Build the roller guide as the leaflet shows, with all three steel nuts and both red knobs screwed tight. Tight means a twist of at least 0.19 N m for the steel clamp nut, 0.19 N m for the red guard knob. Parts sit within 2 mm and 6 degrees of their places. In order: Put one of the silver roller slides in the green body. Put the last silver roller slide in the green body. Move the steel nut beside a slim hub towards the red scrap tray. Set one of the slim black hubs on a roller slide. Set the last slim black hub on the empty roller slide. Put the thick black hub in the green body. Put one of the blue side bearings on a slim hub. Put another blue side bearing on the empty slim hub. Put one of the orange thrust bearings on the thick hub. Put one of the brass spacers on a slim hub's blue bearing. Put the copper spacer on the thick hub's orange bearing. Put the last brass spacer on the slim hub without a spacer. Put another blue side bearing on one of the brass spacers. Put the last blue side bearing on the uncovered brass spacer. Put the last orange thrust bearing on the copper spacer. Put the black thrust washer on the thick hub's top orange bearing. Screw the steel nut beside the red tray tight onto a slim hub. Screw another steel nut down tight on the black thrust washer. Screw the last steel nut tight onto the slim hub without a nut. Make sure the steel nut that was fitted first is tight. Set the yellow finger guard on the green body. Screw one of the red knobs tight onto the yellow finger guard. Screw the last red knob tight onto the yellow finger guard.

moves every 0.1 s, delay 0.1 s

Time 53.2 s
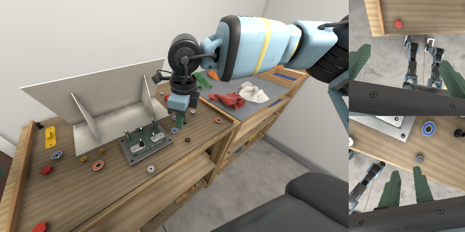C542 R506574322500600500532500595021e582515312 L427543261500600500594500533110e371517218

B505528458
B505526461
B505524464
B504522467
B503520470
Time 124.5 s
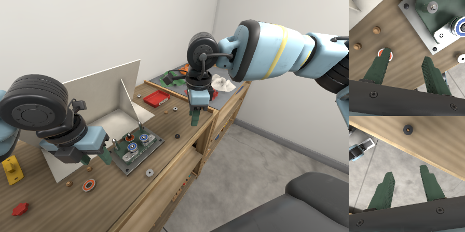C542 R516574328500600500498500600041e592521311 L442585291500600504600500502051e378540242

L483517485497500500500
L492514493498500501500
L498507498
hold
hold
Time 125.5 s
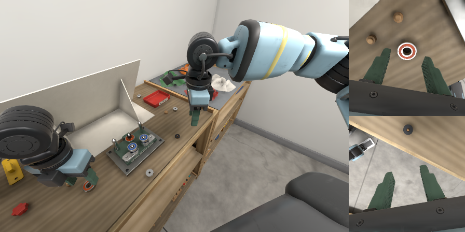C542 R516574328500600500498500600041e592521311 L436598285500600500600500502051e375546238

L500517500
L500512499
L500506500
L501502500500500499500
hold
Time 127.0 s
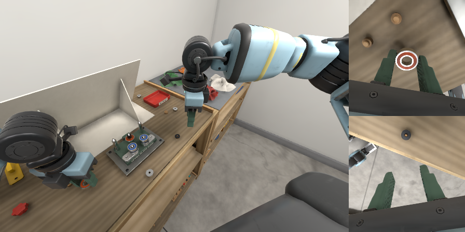C542 R512578329501600500512500599041e588522313 L436594286500600500600500502034e375545238

R486511505500516500500 L514461521
R487512504500515500500 L519469532
R486512505500515501500 L524476540
R487515504500515501500 L526483544
R491517502500513500500 L525489543
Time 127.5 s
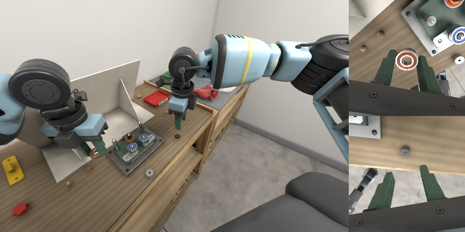C542 R505584332500600500540500592041e580524315 L447579303500600499600500502034e388537254

R495517501501510500500e493503502 L525491543
R498510501501505500500 L524494541
R499503500 L521497538
L513506524
L505514511e508504505
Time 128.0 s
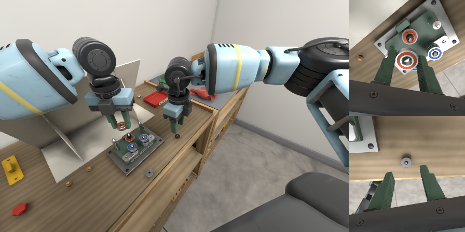C542 R503589332500600500549499587041e578525316 L458576322500600499600500502034e406535267

L500512503e501501501
L499505501e499502500
Le499502500
hold
hold
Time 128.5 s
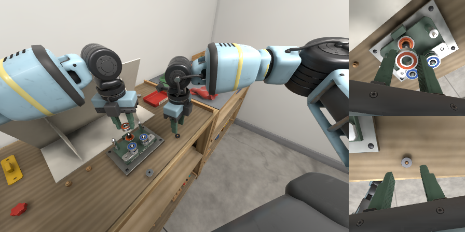C542 R503588332500600500548499588041e578524316 L458578323500600500600500502034e407535267

hold
R501510499 L499509501
R501521499 L498516501
R501526499 L498517501
R500524499e499508502 L499514500
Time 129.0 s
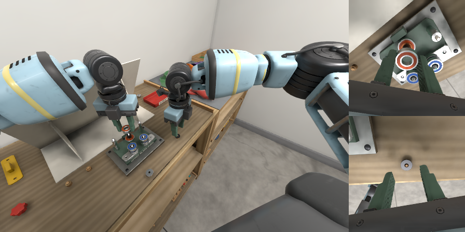C542 R504595331500600500548500587041e578528316 L458584324500600500600500502034e406538267

R500518499 L500513500
R500512499 L500513500
R500507500 L500514500500501500500
L500512500
L499508500
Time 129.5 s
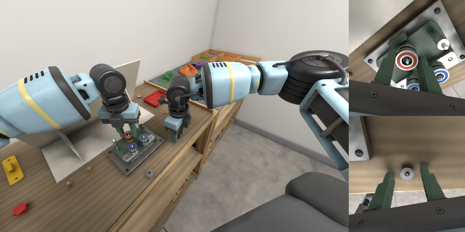C542 R504602332500600500548499587041e577531317 L458592324500600500600500501034e406542267

hold
hold
R500500500499500500460 L499501500500500501514
R500500500499500500460 L499501500500500501511
R500500500500500500468
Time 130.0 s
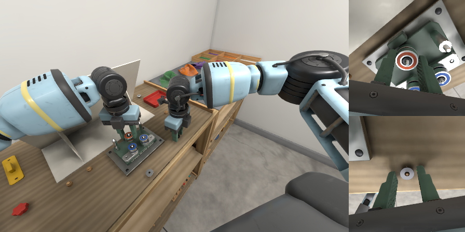C542 R504602331500600500548500588021e578531317 L458592324500600500600500501045e406542267

hold
hold
hold
L501494500
L500485500
L500476496
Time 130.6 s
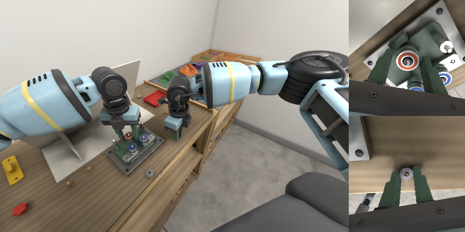C542 R504602331500600500548500588021e578531317 L458591324500600500600500501045e406541267

L500470489
R500494500 L500471477
R500483500 L499477465e481486487
R492474499500505500500 L499485457e477491484
R481471497500511500500 L499492452e477494483
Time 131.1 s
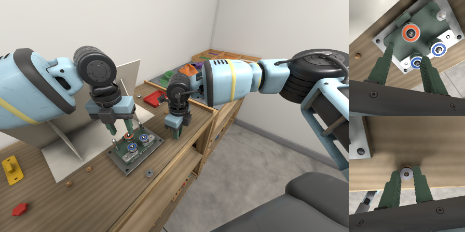C542 R503597331500600500549500587021e577528317 L457577312500600501600500501045e398534262

R471474496500516500500 L499496451
R465479494500518500500 L499498451
R464484493500519500500 L499499452
R466486494500519500500 L499499454
R467487494500518500500 L498498461
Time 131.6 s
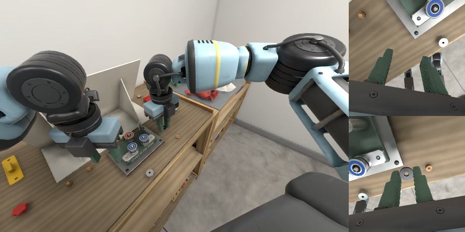C542 R487585329500600500574500567021e561522316 L457575286499600501600501501045e388533253

R468488494500518500500e468490494 L498499470
R468489495500519500500 L499500482
R466489495500519501500 L500500492
R464489494501518501500 L500500498
R463490493501517500500
